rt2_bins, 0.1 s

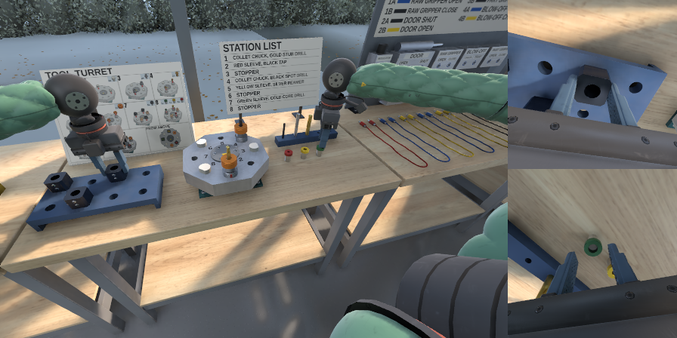R 589 -501 66, 0 0 -100, -80 60 0, 44. L 698 134 74, 0 0 -100, -16 -99 0, 42. Base. Camera 137 -38 456, 69 -31 -65, -41 -91 0

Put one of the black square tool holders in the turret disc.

0 128 128 128 128 128 128 153 128 128 138 128 128 128 181 128 128 128
